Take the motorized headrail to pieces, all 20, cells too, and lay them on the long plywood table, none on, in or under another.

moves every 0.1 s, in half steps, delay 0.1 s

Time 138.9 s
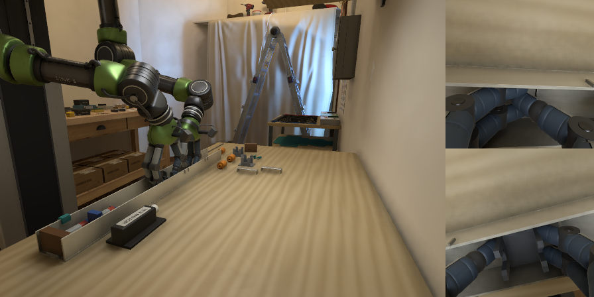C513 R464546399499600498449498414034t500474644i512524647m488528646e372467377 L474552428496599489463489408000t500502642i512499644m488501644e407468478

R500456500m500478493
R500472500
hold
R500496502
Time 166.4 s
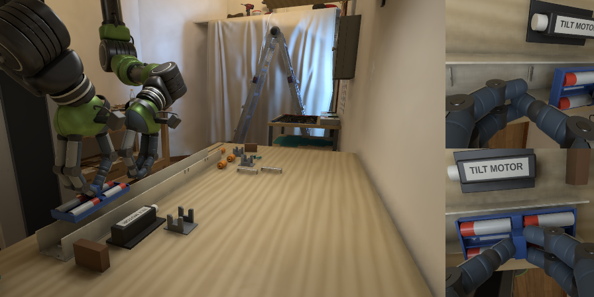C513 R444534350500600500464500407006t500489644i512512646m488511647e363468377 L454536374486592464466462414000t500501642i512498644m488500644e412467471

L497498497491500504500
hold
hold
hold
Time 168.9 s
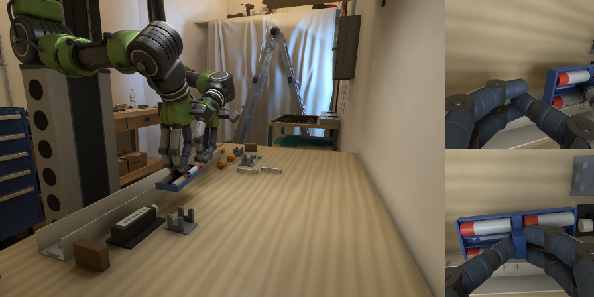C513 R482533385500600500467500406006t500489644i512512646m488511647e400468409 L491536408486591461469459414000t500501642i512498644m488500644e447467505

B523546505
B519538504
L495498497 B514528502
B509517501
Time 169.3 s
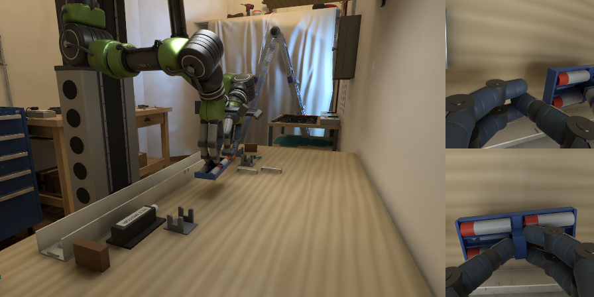C513 R497533399500600499468499405006t500489644i512512646m488511647e414468422 L506536423486591461470459414000t500501642i512498644m488500644e460467518

hold
hold
hold
hold
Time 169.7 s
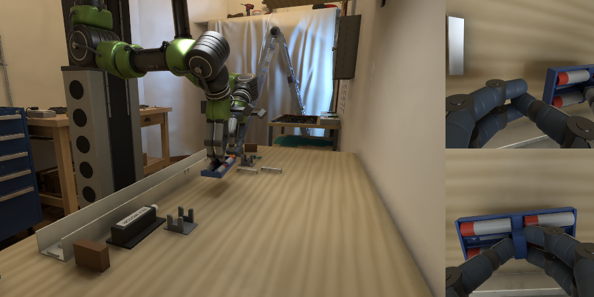C513 R497533399500600500468500405006t500489644i512512646m488511647e416468423 L506536423487591461470459414000t500501642i512498644m488500644e461467519

hold
R503498505500500500500t500520490i500479490m500478489
hold
hold
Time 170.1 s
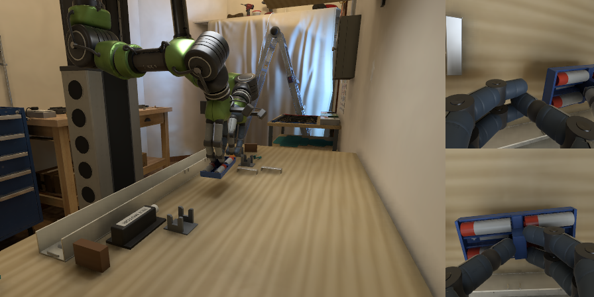C513 R498533400500600500468500405006t500489644i512511646m488511647e416468423 L507536423487591461470459414000t500501642i512498644m488500644e461467519

hold
hold
hold
hold
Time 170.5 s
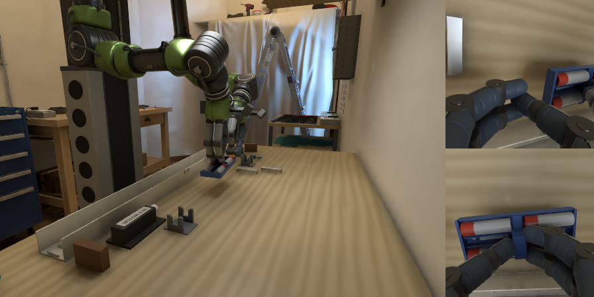C513 R497533399500600500468500405006t500489644i512511646m488511647e416468423 L506536423487591461470459414000t500501642i512498644m488500644e461467519

hold
R482498500500502500500
R466502498500504500500
R462522497
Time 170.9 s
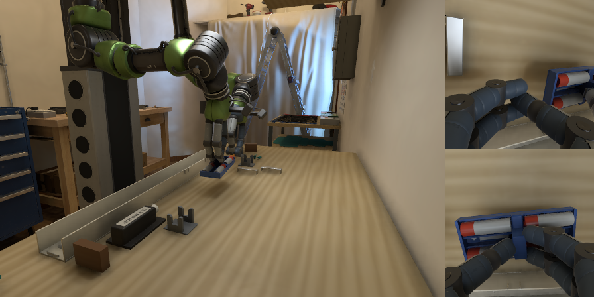C513 R495534399500600500467500406006t500489644i512511646m488511647e414468424 L507536423487591461470459414000t500501642i512498644m488500644e461467519

R471544499
R484558498498502500500
R492560500
R498550500
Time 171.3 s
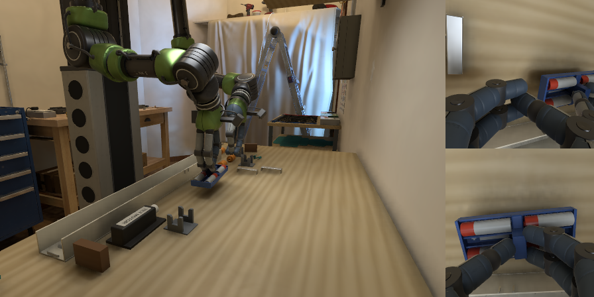C513 R492542399500600500466500406006t500489644i512511646m488511647e413468425 L506536423487591461470459414000t500501642i512498644m488500644e461467519

R500538502
hold
R498508501
hold
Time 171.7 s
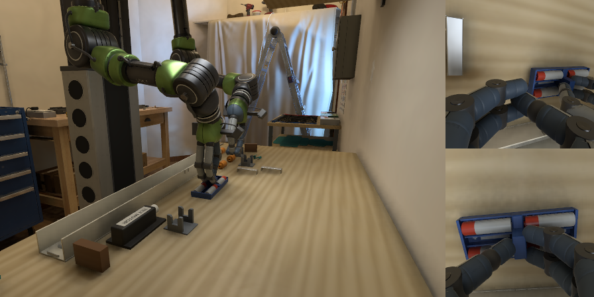C513 R492547399500600500466500406006t500488644i512511646m488511646e414468424 L507536423487591461470459414000t500501642i512498644m488500644e461467519

hold
R498500501
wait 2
R498500501t500516493i500485493m500484493
R500502502t500506498i500495498m500494498
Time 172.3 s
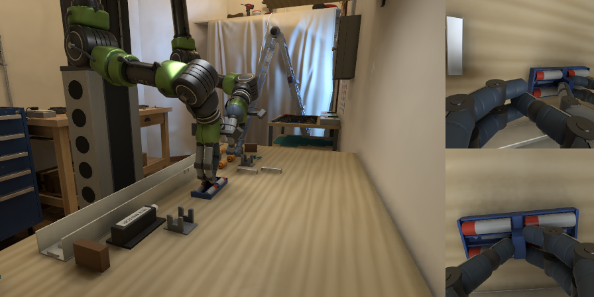C513 R492547399500600499466500406007t500487645i512512646m488511647e414468424 L507536423487591461470459414000t500501642i512498644m488500644e461467519

Rt500499500i500501500m500501500
Rt500498500i500502500m500502500
Rt500497500i500503500m500503500
R498498501t500496500i500504500m500504500
R498484500t500492500i500508500m500509500
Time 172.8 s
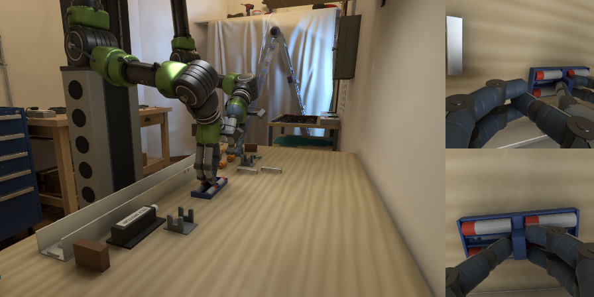C513 R492547399500600500466500406013t500484645i512515646m488514647e414468424 L507536423487591461470459414000t500501642i512498644m488500644e461467519

R498468501t500494500
R498454501m500505500
R498450501t500498501
R500462502
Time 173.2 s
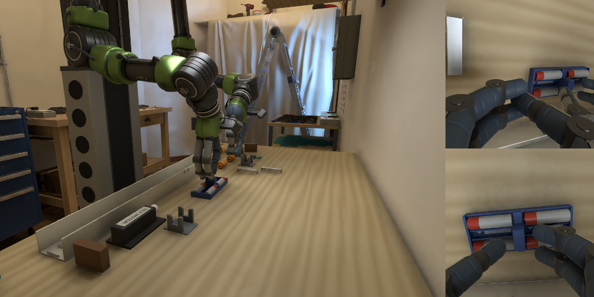C513 R492540399500600500466500406027t500478645i512521646m488521647e412468425 L506536423487591461470459414000t500501642i512498644m488500644e461467519

R500478502
hold
hold
hold
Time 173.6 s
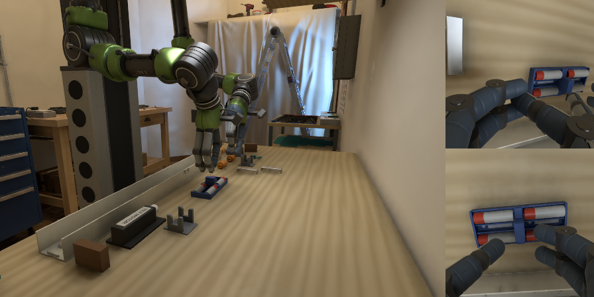C513 R492539399500600500466500406027t500477646i512521646m488521647e412468425 L507536423487591461470459414000t500501642i512498644m488500644e461467519

R498500500505502497500t500505500i500496500m500496500 L486502490498500501500t500482489i500513493m500515492
R499500498512506493500t500506500m500495500 L468504478496500501500t500489493i500507496m500508495
R499502494519512488500t500506500i500495500m500495500 L446510458491502502500t500503500i500497500m500496500
R500504492527516484500t500506500i500495500m500495500 L428514441489502503500t500512503i500490502m500488502
R500506492531518483500t500506500i500495500m500495500 L416518430486502505500t500512503i500490502m500488502
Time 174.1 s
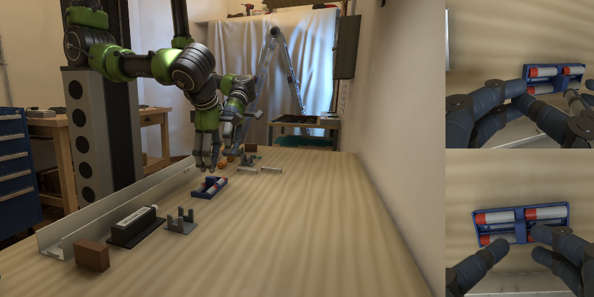C513 R492539398504600507462508408017t500483646i512517646m488517647e413468425 L501537419486590459470457415000t500503642i512496644m488498644e461467519

R500506492534518479500t500506500i500495500m500495500 L414518430486502505500
R501504494536520480500t500505500i500495500m500495500 L425514437489502503500t500509502
R499504494534520479500t500505500i500495500m500495500 L443510453493500502500
R500506492534520479500t500505500i500495500m500495500 L467506474495500503500t500502500
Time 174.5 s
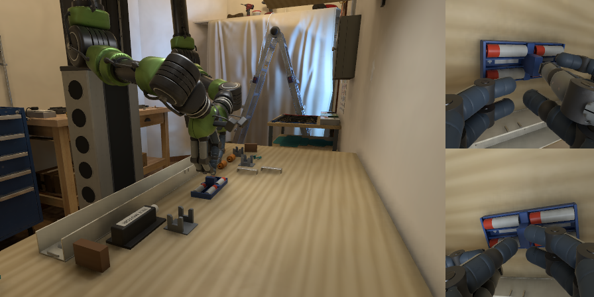C513 R493540397518595527454532417001t500492646i512511647m488511647e415468425 L488540407483587453470450419010t500514645i512487646m488487646e461467515

R500506492534520479500i500495500m500494500 L484502490
R500506492534520479500i500495500m500495500 Lt500499500
R500504492533520481500t500503499i500498499m500497499 L498498501
R499504494529516484500t500510495i500493497m500493496
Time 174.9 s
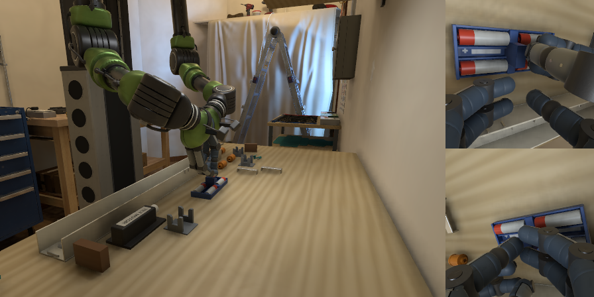C513 R493541396531586540451550429000t500495646i512506647m488506647e417468422 L486540405482586452471449419010t500515645i512487646m488487646e461467515

R499504496521512489500t500514492i500490495m500489494
R500502498512508493500t500522486i500482491m500482491
R500500500t500522486i500482491m500482491
Rt500520487m500483491
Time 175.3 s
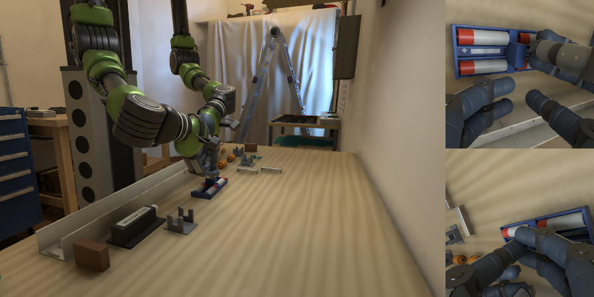C513 R494541395539579548449562440000t500500643i512503645m488503645e418468420 L486540405482586452471449419010t500514645i512487646m488487646e461467515

hold
hold
R499508504 L494506490
R499518506 L491512479
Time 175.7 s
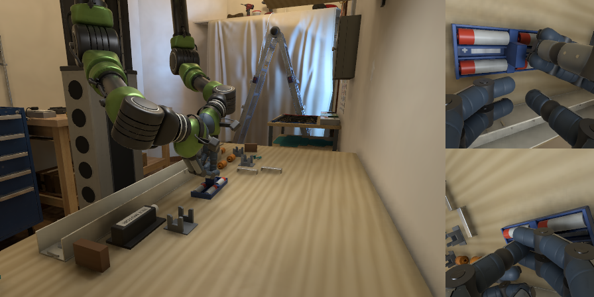C513 R494542395539579547449562440000t500500642i512503645m488503645e418468420 L485541405482586452471449419010t500514645i512487646m488487646e461467514

R499524506 L488520474499500498500
R497526503 L491524477
R498524500 L493518488
R496524499 L497510495
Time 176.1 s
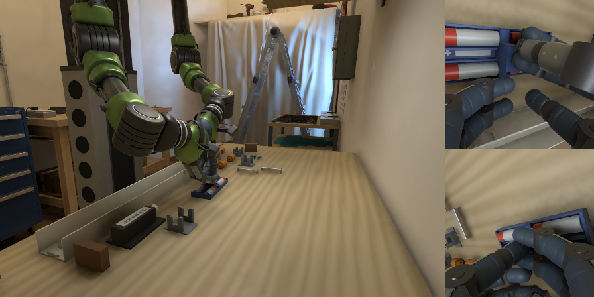C513 R494545395540578548450562440000t500500642i512502645m488499644e420468418 L484544401483586451470448420010t500514645i512487646m488487646e463466510

Rt500517490i500488493m500490494
Rt500515493i500491495m500493497
Rt500512495i500494497m500497498
Rt500508498i500497499m500500501 L500500498
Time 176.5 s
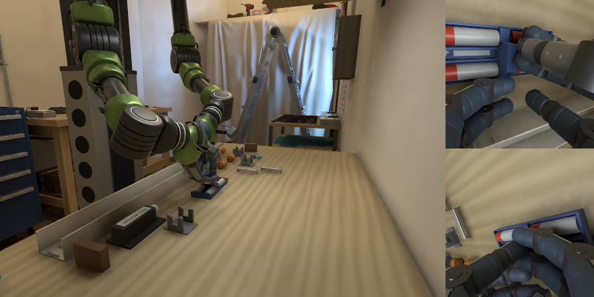C513 R493545395540578548450563440000t500498643i512502645m488498643e420467417 L484544401483586451470448420010t500514645i512487646m488487646e463466510

Rt500504500i500501500m500503502
hold
hold
hold
L505500497
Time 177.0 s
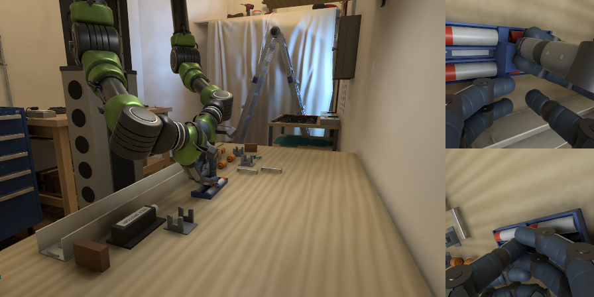C513 R493545395540578548450563440000t500497644i512504645m488498644e420468417 L483544401483586451470448420010t500514645i512487646m488487646e463466510

hold
hold
hold
hold
L502506499500502502500
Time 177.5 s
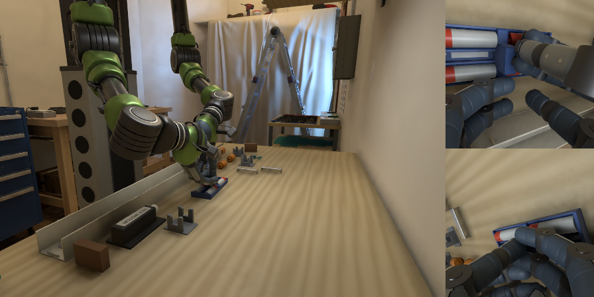C513 R493545395540578548450563440000t500497644i512504645m488498644e420468417 L484544401483586451470448420010t500514645i512487646m488487646e463466509

L502512499501502502500
L502516499
L502516499
hold
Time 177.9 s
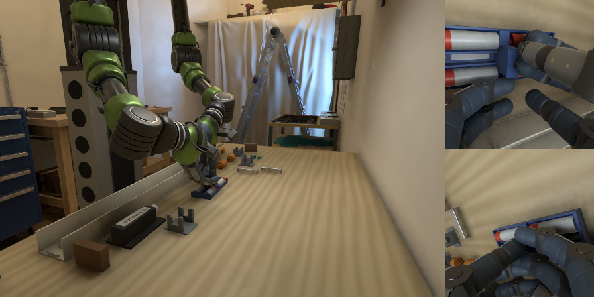C513 R493545395540578548450563440000t500497644i512504645m488498644e420468417 L484547400482586452470449420010t500514645i512487646m488487646e464465507

L502506499
L501504494i500499501
L498502489
L497502485i500498502
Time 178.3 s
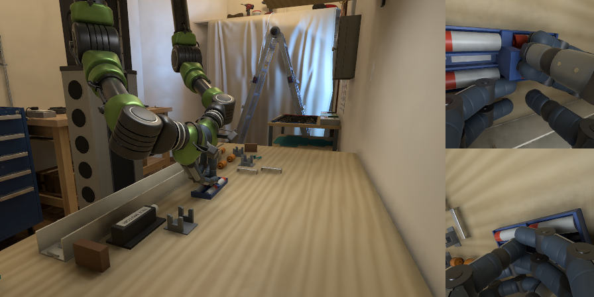C513 R493545395540578548450563440000t500497644i512504645m488498644e420468417 L484547400482586452470449419009t500514645i512488646m488487646e465465506

L496502485
L496502485
L497504487
hold
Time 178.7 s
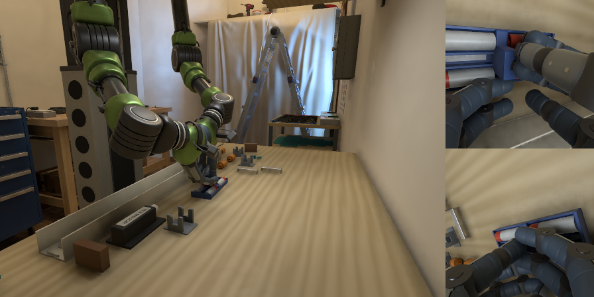C513 R493545395540578548450562440000t500498644i512505645m488498644e420467417 L484547399483586452471449419011t500514645i512484647m488487646e465465506

Li500502501
hold
Li500503501
Li500504501
L498502489
L498500489i500505500
L498498489
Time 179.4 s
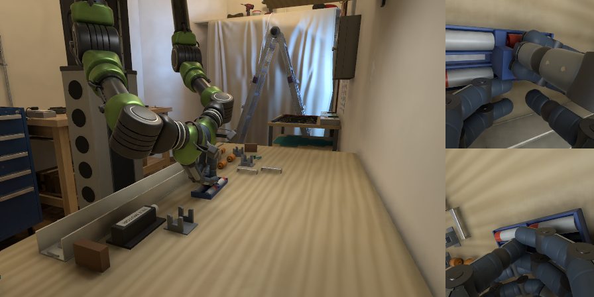C513 R493545395540578548450562440000t500497644i512505645m488498644e420468417 L483546399483586453470449419012t500514645i512484648m488487646e465465506

L498498489i500507499
L498496491
L498494491i500509498
L498494491i500510497
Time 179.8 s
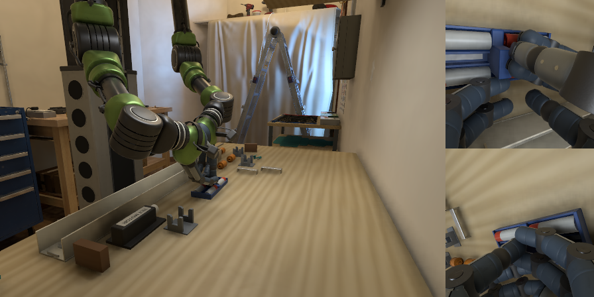C513 R493545395540578548450562440000t500497644i512505645m488498644e420468417 L483546399483586453471449419013t500514645i512482649m488487646e464465506

L500492492i500512496
L499490494i500513496
L499488494i500514495
L499488494i500516494
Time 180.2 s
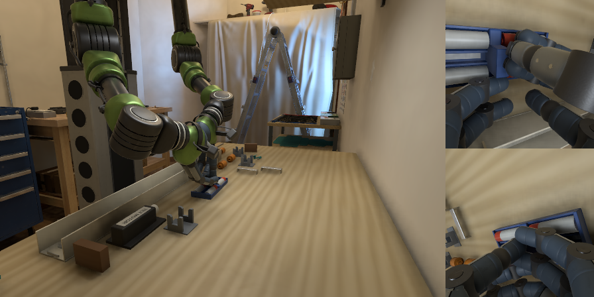C513 R493545395540578548450563440000t500497644i512505645m488498644e420468417 L483545398482586452471449419013t500514645i512481649m488487646e464465507

hold
L499494494i500517493
Li500517493
Li500517493
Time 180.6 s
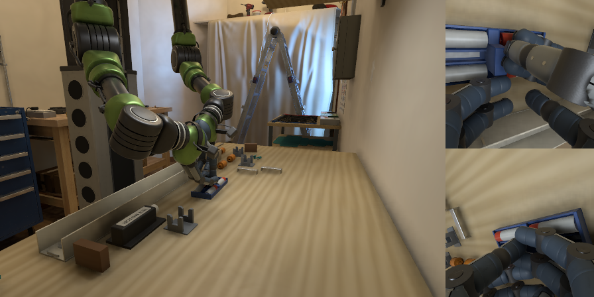C513 R493545395540578548450562440000t500497644i512505645m488498644e420468417 L483544399482586453471449419011t500514645i512485647m488487646e464465507

Li500516494
hold
hold
hold
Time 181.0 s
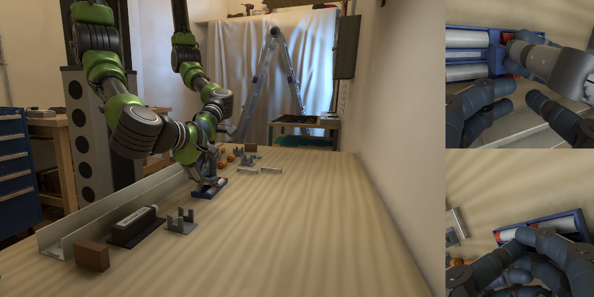C513 R493545395540578548450562440000t500498644i512505645m488498644e420468417 L484543399483586452471449419009t500514645i512490644m488487646e464465508

L499502496i500511497
L502500500i500510498
L503500505i500508499
L506498510i500506500
